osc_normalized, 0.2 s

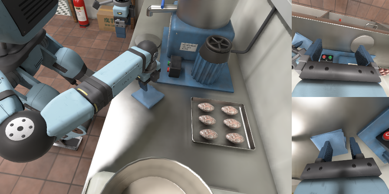R 596 -146 48, 8 11 -99, 58 80 13, 50. L 457 38 173, 0 0 -100, 0 100 0, 94. Camera 625 -619 576, -5 60 -80, 99 14 5

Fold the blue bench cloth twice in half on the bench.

[-0.001, -0.001, 0.000, 0.004, -0.012, 0.002, -0.06, 0.000, -0.002, 0.000, 0.000, 0.000, 0.000, -1.00]
